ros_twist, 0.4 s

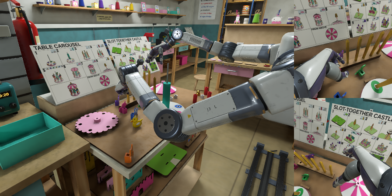R 782 -177 242, 0 47 -88, 100 -1 0, 96, tips 15 -12 123, 21 106 124, 4 106 125, -13 107 122, -28 104 102. L 731 109 118, 1 -53 -85, -100 0 -1, 16, tips 15 -25 125, 15 -69 126, 6 -44 73, -10 -40 64, -21 -39 57. Base. Camera 106 754 471, 57 -72 -39, -78 -62 0

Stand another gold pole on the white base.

right_twist: {linear: {x: 0.000, y: 0.000, z: 0.000}, angular: {x: 0.00, y: 0.00, z: 0.00}}
right_gripper: {position: 0.096}
right_thumb: {thumb_x: 0.000, thumb_y: 0.000, thumb_z: 0.000}
right_index: {index_x: 0.000, index_y: 0.000, index_z: 0.000}
right_middle: {middle_x: 0.000, middle_y: 0.000, middle_z: 0.000}
right_ring: {ring_x: 0.000, ring_y: 0.000, ring_z: 0.000}
right_little: {little_x: 0.000, little_y: 0.000, little_z: 0.000}
left_twist: {linear: {x: 0.098, y: 0.016, z: -0.020}, angular: {x: 0.11, y: 0.04, z: 0.01}}
left_gripper: {position: 0.016}
left_thumb: {thumb_x: 0.000, thumb_y: 0.000, thumb_z: 0.000}
left_index: {index_x: 0.000, index_y: 0.000, index_z: 0.000}
left_middle: {middle_x: 0.000, middle_y: 0.000, middle_z: 0.000}
left_ring: {ring_x: 0.000, ring_y: -0.001, ring_z: 0.003}
left_little: {little_x: -0.002, little_y: 0.000, little_z: 0.003}
cmd_vel: {linear: {x: 0.000, y: 0.000}, angular: {z: 0.000}}
